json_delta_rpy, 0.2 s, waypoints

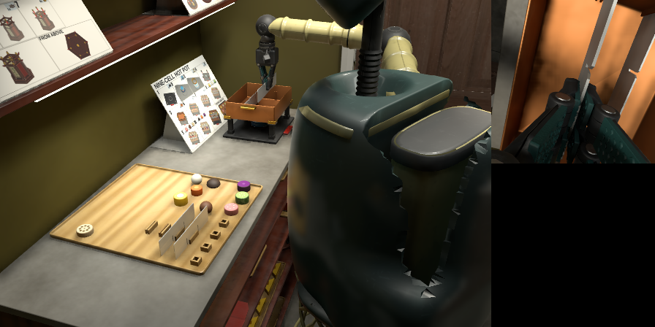R 844 -489 199, 0 0 -100, 89 46 0, 2. Base. Camera -477 794 828, 66 -58 -47, -67 -74 -3

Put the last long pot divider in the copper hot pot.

{"arm": {"position": {"x": 0.2, "y": 0.3, "z": -4.8}, "grip": 0.00}}
